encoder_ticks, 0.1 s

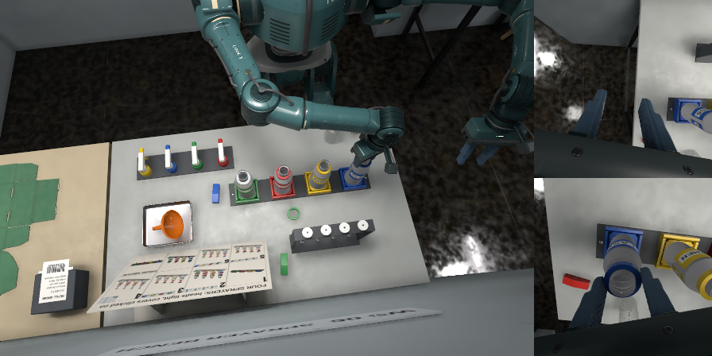R joints 87 -13 -96 66 -90 84 59, 423 149 176, 0 0 -100, 34 -94 0, 42. L joints 110 72 -106 101 -89 75 19, 496 384 274, 30 -5 -95, -17 -99 0, 40. Torso joints 433. Base. Camera 749 -167 1021, -34 3 -94, 13 99 -1
3043,1901,961,2800,1023,3008,2720,42,3298,2867,840,3193,1034,2898,2261,40,433,0,0,2048

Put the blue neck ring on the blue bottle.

3036,1897,955,2791,1020,3003,2716,38,3298,2867,840,3193,1034,2898,2260,40,433,0,0,2048
